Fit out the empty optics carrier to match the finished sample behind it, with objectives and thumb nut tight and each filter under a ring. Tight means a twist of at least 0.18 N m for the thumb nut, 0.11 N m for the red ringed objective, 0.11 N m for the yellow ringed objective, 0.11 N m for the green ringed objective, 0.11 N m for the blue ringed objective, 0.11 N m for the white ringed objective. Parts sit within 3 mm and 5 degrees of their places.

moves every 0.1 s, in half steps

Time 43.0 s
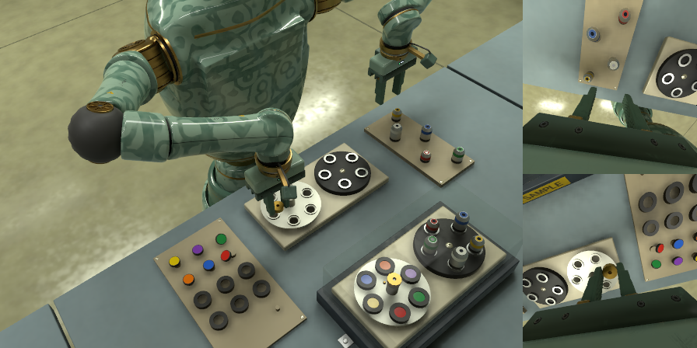C547 R493702413499600499416498445025e429621389 L565693487496600499419496441047e599637551

R528502572500488500500
R524514560500490500500
R514524545
R508524529
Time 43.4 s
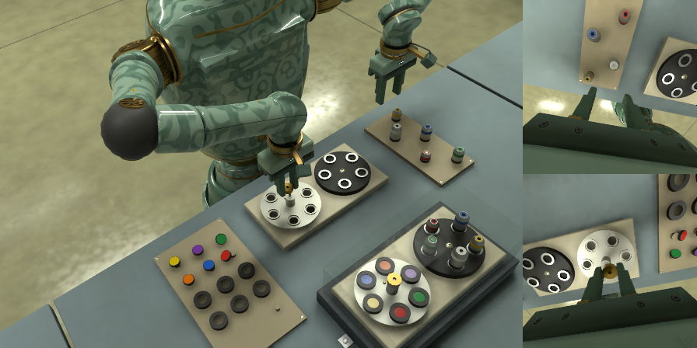C547 R498705426498600499420498439025e441622390 L565693487496600499419496441047e599637551

R504518517
hold
R499502502
hold
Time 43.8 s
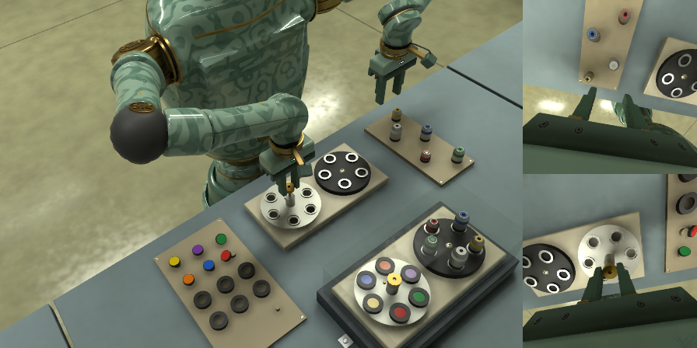C547 R498708429499600499420498439025e443624390 L565693487496600499419496441047e599637551

hold
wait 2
R503500499
R503502499501500498500
R500504500
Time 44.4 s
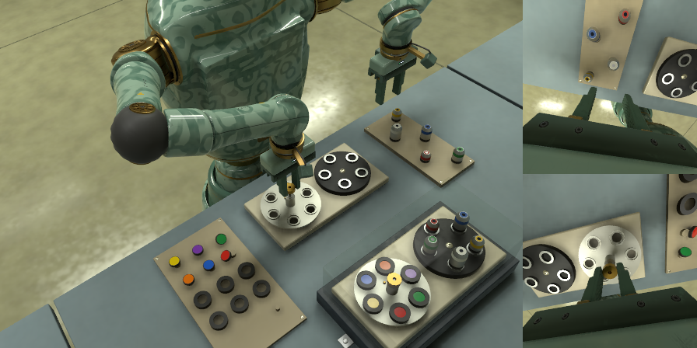C547 R499708428499600499420499439025e443624390 L565693487496600499419496441047e599637551

hold
R498502499
R500502500
R499502502
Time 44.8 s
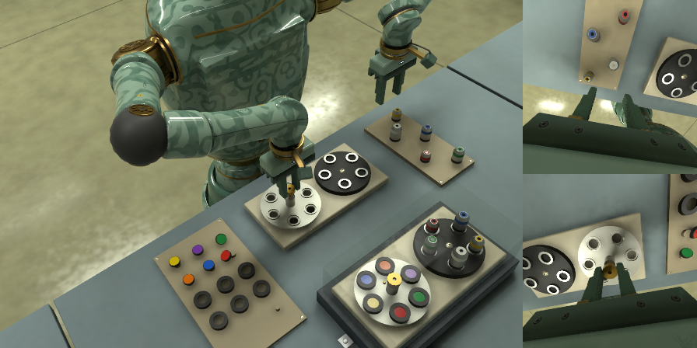C547 R499709428499600500420499439025e443625390 L565693487496600499419496441047e599637551

R499502502
hold
hold
R499500502
R499502502
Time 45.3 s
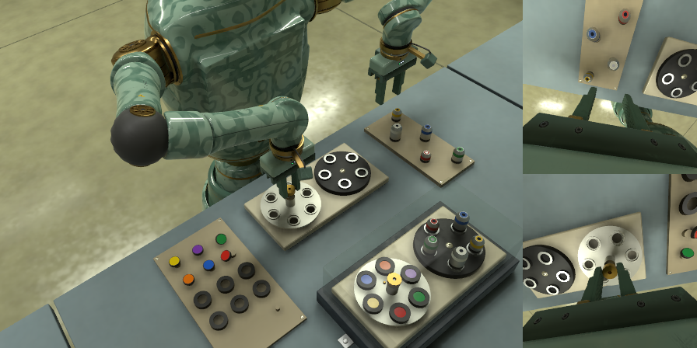C547 R499709428499600500420499439025e443625390 L565693487496600499419496441047e599637551

hold
hold
R498500499
R498502499
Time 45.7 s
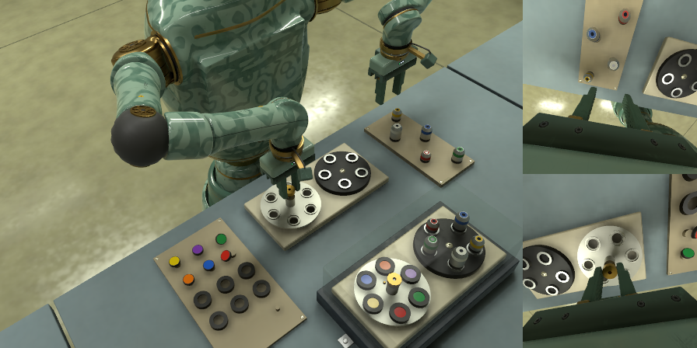C547 R498710428499600500420499439025e443625390 L565693487496600499419496441047e599637551

hold
hold
R499500502
R499502502
hold
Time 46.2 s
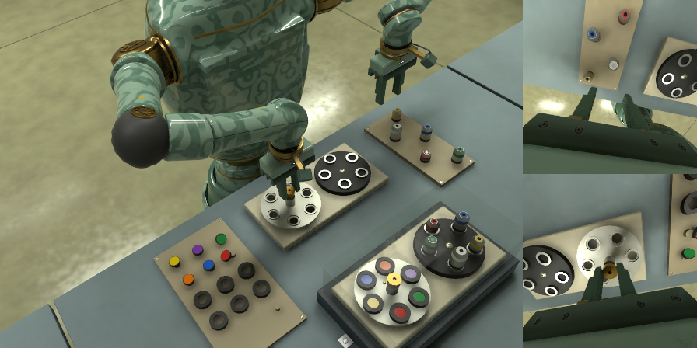C547 R498710428499600500420499439025e443626390 L565693487496600499419496441047e599637551

R500502500
hold
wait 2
R499500502
hold
